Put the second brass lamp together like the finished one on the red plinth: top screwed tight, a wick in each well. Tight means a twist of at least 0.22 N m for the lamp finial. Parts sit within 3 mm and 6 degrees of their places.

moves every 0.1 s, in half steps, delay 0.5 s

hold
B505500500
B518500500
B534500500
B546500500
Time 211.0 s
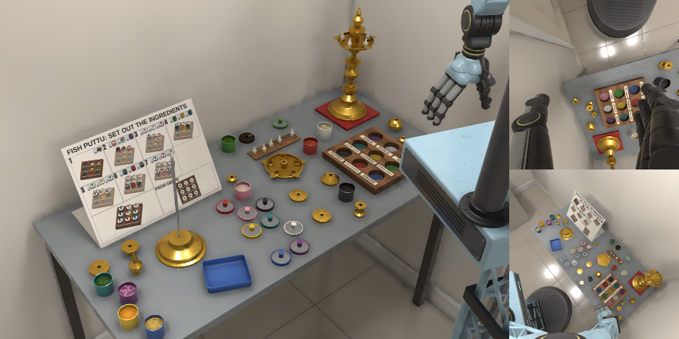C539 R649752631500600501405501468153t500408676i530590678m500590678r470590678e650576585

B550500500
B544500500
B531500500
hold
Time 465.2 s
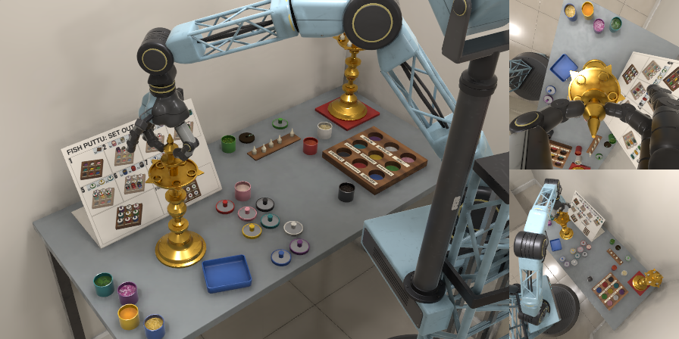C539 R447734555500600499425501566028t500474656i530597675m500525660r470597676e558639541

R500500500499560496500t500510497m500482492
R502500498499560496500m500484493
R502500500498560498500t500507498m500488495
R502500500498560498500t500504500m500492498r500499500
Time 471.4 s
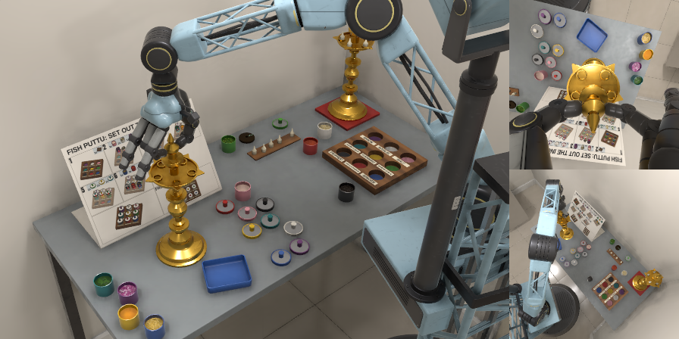C539 R447735556500600500431500428032t500470657i530617663m500525658r470618663e560641554

R500500498500558498500i500492505r500492505
R500500500500560500500i500492504r500492504
R502500498500562500500
R503500496500562500500
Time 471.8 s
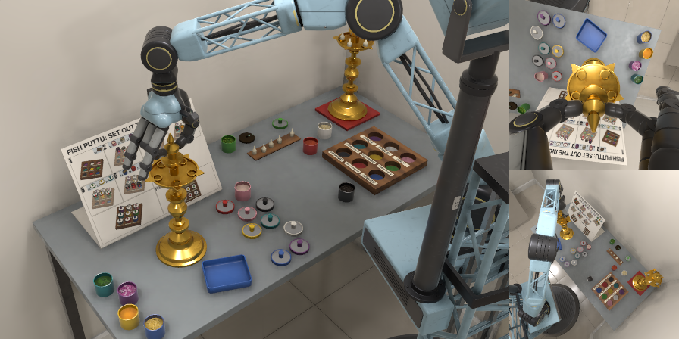C539 R447735557500600500425500434031t500471658i530607670m500525659r470607670e560641553

R503500496500562498500i500497501r500496501
R500500498500562498500
R498500498500562498500
R498500498498560500500
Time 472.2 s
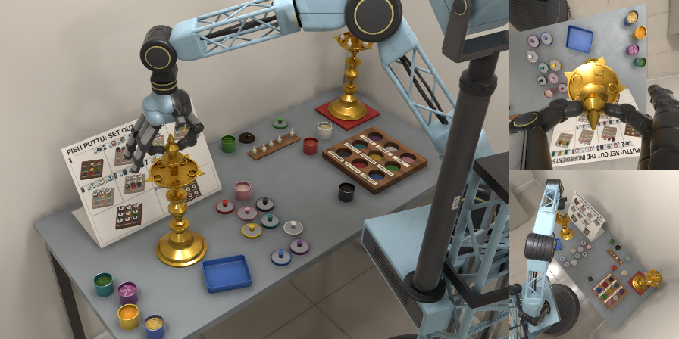C539 R447734557500600500405500469030t500472658i530598675m500525659r470598675e560640550

R498500500498560500500
R498502502498560498500
R498500500500556498500m500488494
R497500496500536500500m500489495
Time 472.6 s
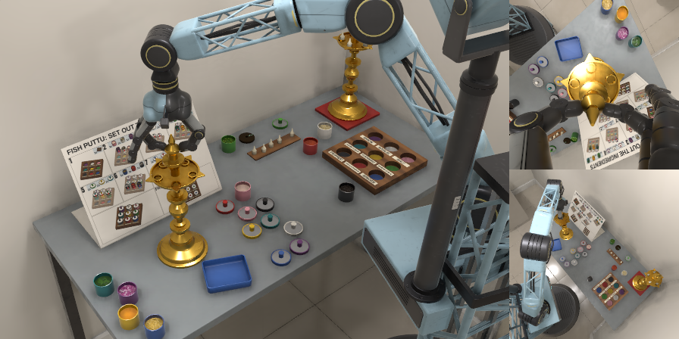C539 R448734558500600499401500512027t500471658i530595676m500521657r470594676e559639547

R498500498500514500500t500514495m500487495
hold
Rt500512496m500488496
Rt500509496m500491497
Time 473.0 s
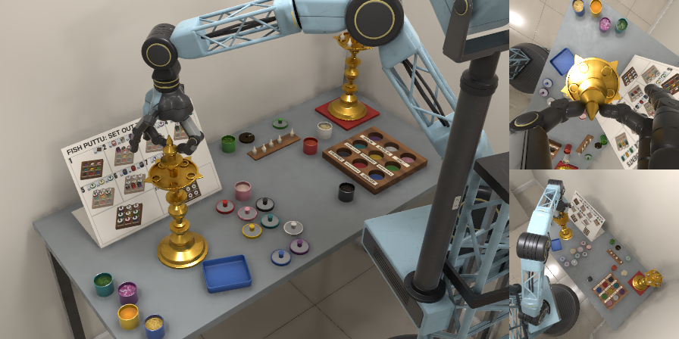C539 R448734558500600498415501553019t500475656i530595676m500516655r470594676e559639544

R500500500t500508497m500493498
hold
hold
hold
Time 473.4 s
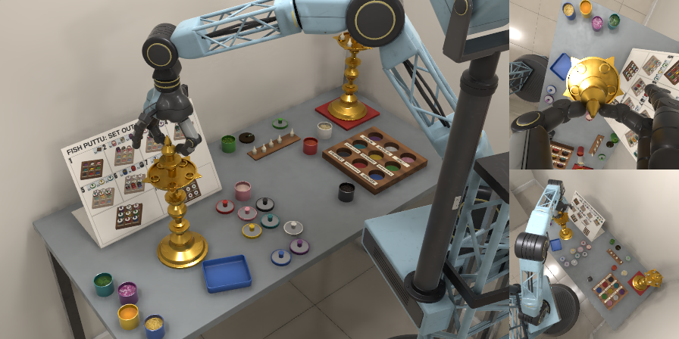C539 R448734558499600498417500555018t500476657i530595676m500517657r470594676e560638543

hold
R494502497t500505498m500495498
R493502495t500501500m500499500
Rt500499500m500501500
hold
Rt500500499m500501500
Rt500500499m500502500
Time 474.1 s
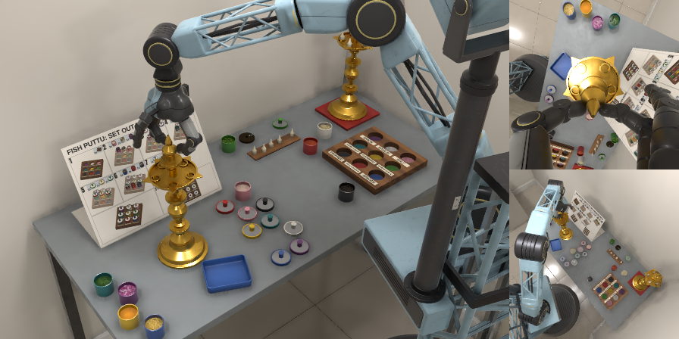C539 R449734558499600498417500555018t500476658i530595676m500517657r470594676e560638544

Rt500497500i500504498m500506501r500504498
R496502497t500494500i500514492m500510502r500516492
Rt500490501i500517491m500512502r500520489
Rt500491501i500516490m500509502r500516490
Ri500513491m500506501r500515489
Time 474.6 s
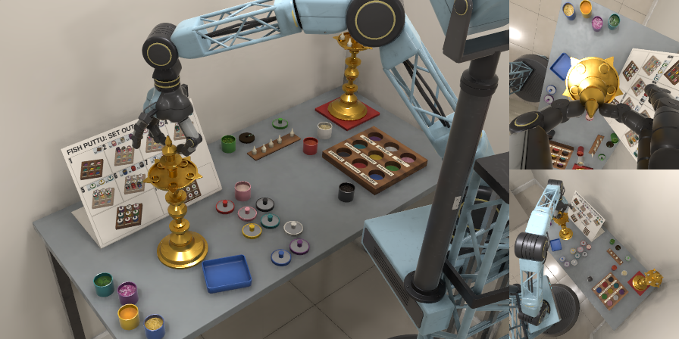C539 R448734558499600498417501555022t500473658i530595676m500518657r470594676e560638544

Ri500512491r500510493
R500500500500476500500t500499500r500509494
R500500498500440500500t500502499i500506495
R500500498500414500500t500504499r500502498
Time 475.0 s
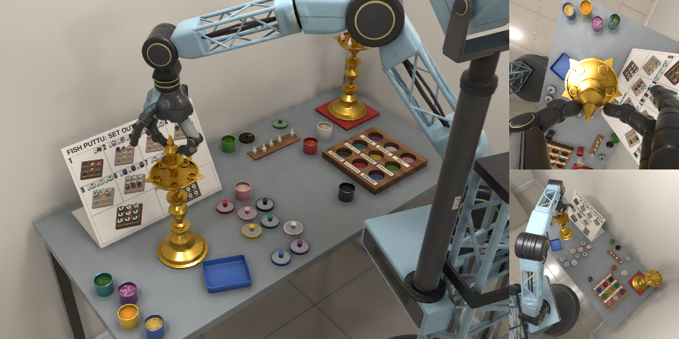C539 R448734558499600498417501555044t500463658i530611667m500530659r470612666e559638544

R502500498502406502500t500504500
R502500498502404502500t500503500
R501500496500404502500t500502500r500504497
R500500498500404500500
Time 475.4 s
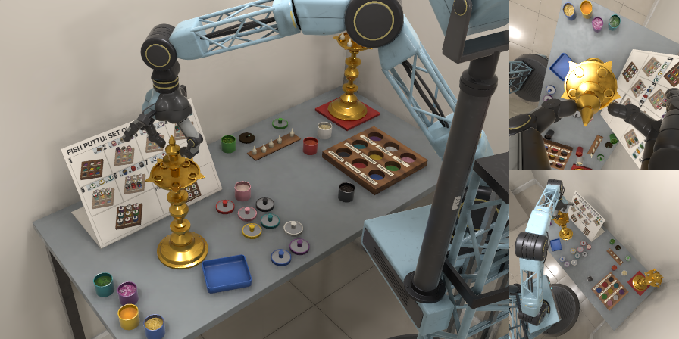C539 R448734557500600498408501539049t500461658i530623658m500532660r470624658e559639545

R500500498500404502500r500502498
R503498496500404502500
R503500496500412502500
R501500490500432502500
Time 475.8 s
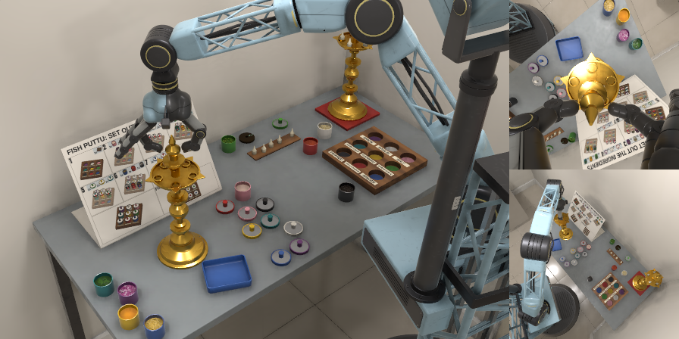C539 R448735557500600499404500472045t500464658i530624657m500532660r470622659e560640550

R502500486500456500500
R503498490500480500500
hold
hold
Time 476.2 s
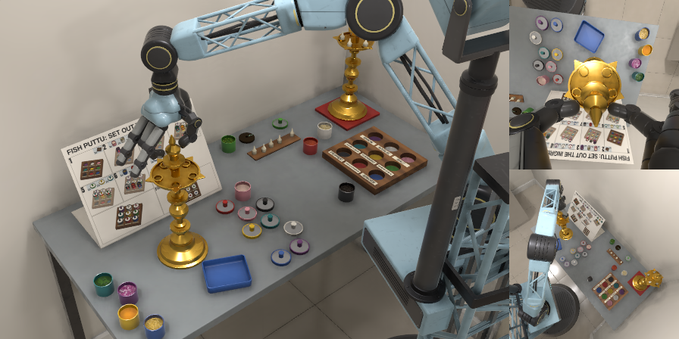C539 R448734556500600500443500418045t500465658i530624657m500532660r470625657e560641555

hold
Rt500505500m500498500
Rt500508500m500494500
R502500500t500511500m500491500
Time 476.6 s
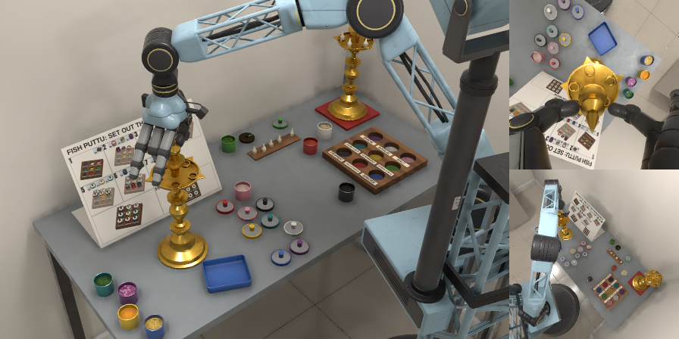C539 R448735554500600500461500408045t500465658i530624657m500532660r470625657e561642556

Rt500500499m500497500
R500500498500508500500t500502498i500497503m500496498r500497502
R500502498500530500500t500506496i500494505m500488494r500493506
R500500500500550500500t500512495i500493506m500482491r500493506
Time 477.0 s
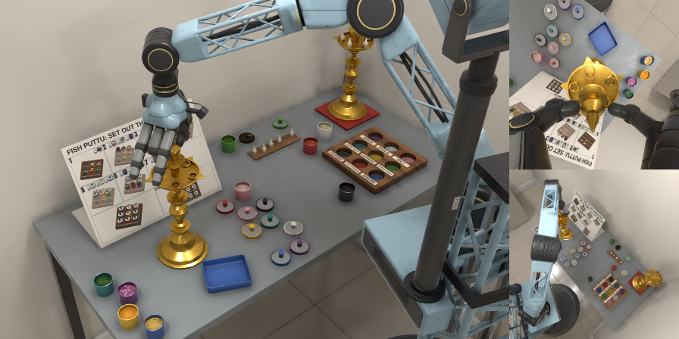C539 R448734555500600500460500408037t500469658i530624657m500529660r470625657e561642556

R502498500500558500500i500492506m500484492r500492506
R502498500500560498500t500514495i500492506m500482492r500492506
R500500500500560498500i500492506r500492506
R500500498500560498500i500492505r500492505
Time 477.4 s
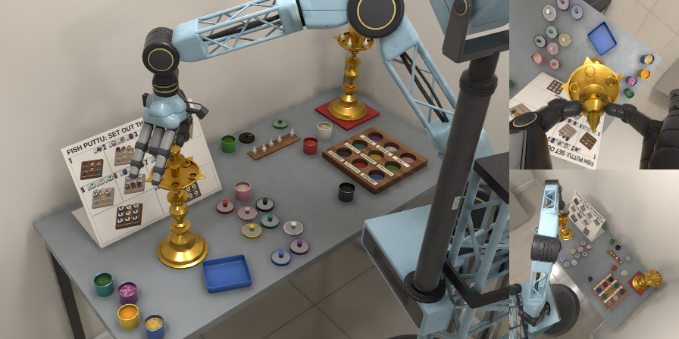C539 R448735555500600500448500414032t500470657i530621660m500526658r470620661e561641556

R503500496500560500500i500492505r500492505
R501500496500562500500i500492505r500492505
R499500496500562498500i500492505m500484493r500492505
R497500496500560498500i500492504r500493504
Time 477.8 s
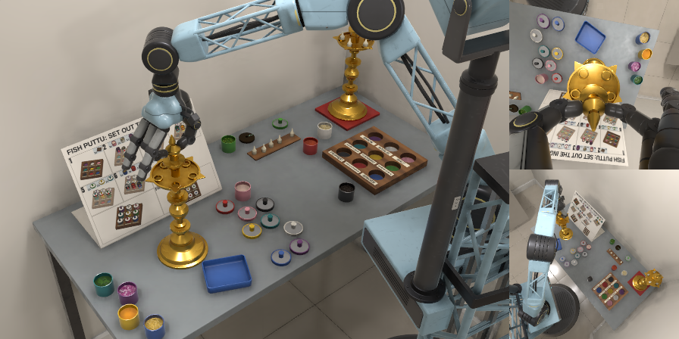C539 R448734556500600500418500443031t500472657i530611667m500525658r470611668e560640552

R498500498500560498500
R500500498498560500500t500513494i500495502m500488495
R498502498498554500500i500496502m500489496
R499500494500534500500t500514495m500487496r500499500
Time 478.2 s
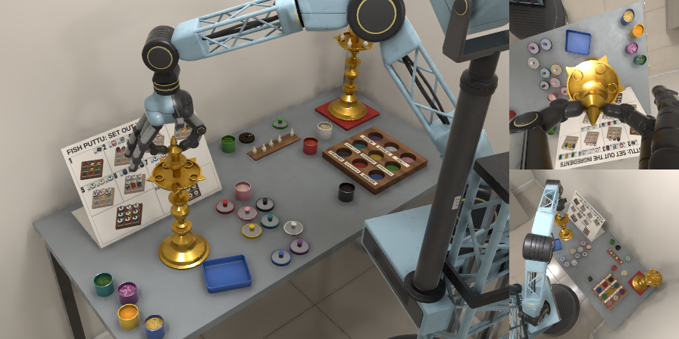C539 R448734556500600499403500477027t500472657i530603672m500522657r470603673e560639549

Rm500487496
Rt500512496r500498500
Rt500510497m500490497r500497501
R500500500500500500500t500507498m500493499
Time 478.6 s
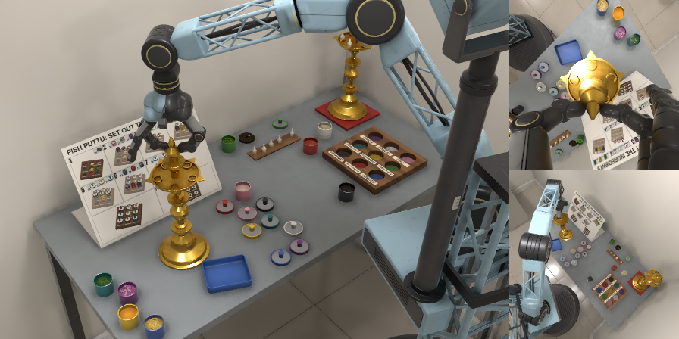C539 R449734557500600498402500517019t500476656i530596676m500518656r470598675e560639546

Rt500507497m500493498
R498502498
hold
hold
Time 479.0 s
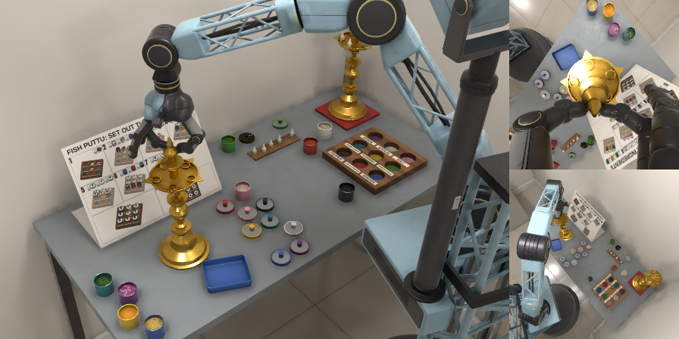C539 R449734557500600498403500523016t500478657i530594677m500517657r470595676e560638545

hold
hold
R495502493t500504498m500496499
R495504491500498498500t500500501m500499500
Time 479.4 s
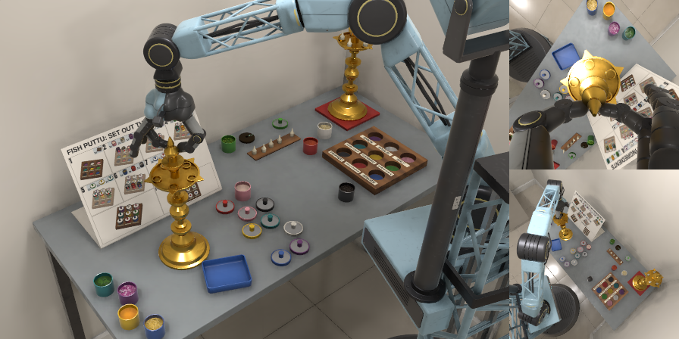C539 R449734557499600498403500524016t500478657i530594677m500517658r470595676e561638545

Rt500499500m500501500
hold
Rt500499499m500502500
Rt500499500
Rt500496500i500502499m500506500r500502499
Rt500492501i500516492m500511502r500515492
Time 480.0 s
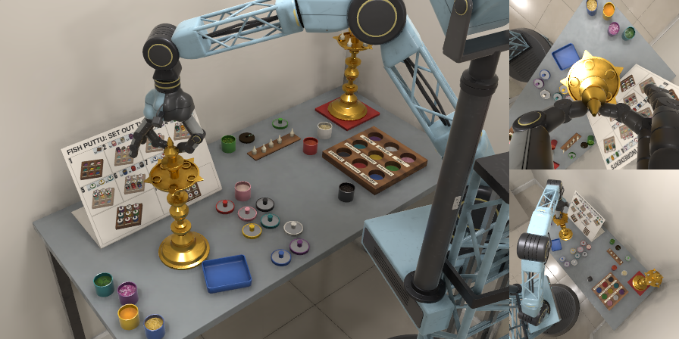C539 R449734557500600498403500523018t500477657i530594677m500517658r470595676e560638545

Rt500487503i500523487m500512502r500517491
Rt500488503i500522486r500516490
Rt500492502i500514489r500515489
Ri500506495r500513490
R500500500500478500500t500502498i500505496r500509493
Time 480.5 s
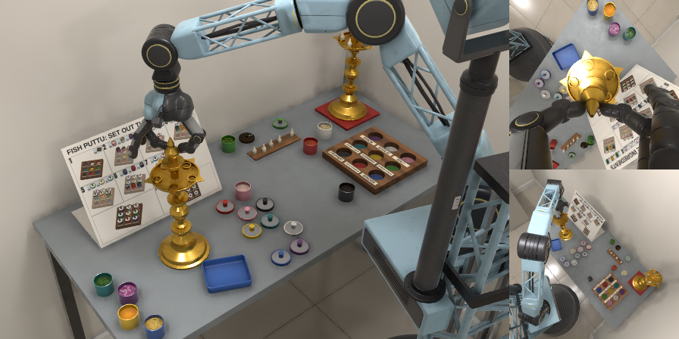C539 R449734557500600498403501523029t500472657i530598675m500524658r470598675e560639545

R502500498500442500500t500504498r500506496
R502500498500414502500t500505498i500505496
R502500498500404502500i500503497
R502500498500404502500t500502500
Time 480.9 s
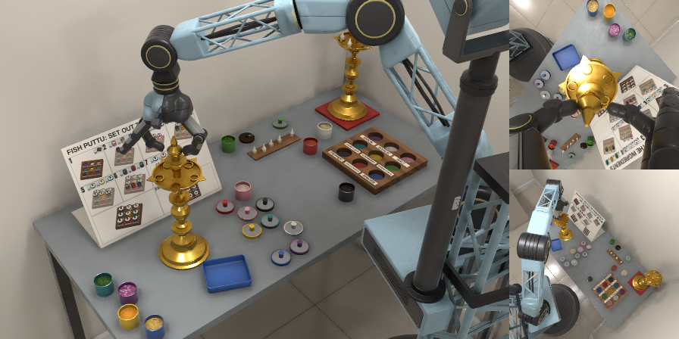C539 R448734556500600498403501523048t500461660i530619662m500532660r470616663e559639545

R503500496500404502500i500502498
R502500498500404502500
R502498498500404502500i500504496
R502500498500402502500
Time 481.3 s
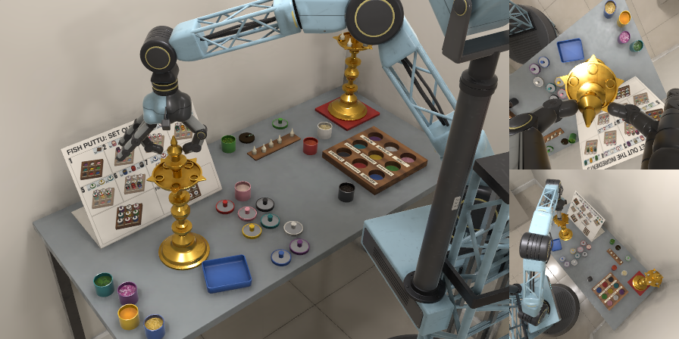C539 R448734555501600499402500480045t500464658i530624658m500532660r470625657e560640549

R503500496500412502500
R505498495500432502500i500504496
R505498493500456502500i500503497
R504500497500480500500
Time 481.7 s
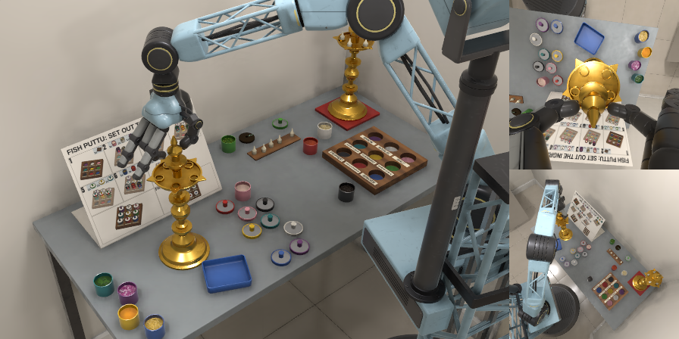C539 R449734555501600500438500422044t500465658i530622659m500532660r470625657e561641555

hold
hold
Rt500503500m500499500
Rt500506500m500496500
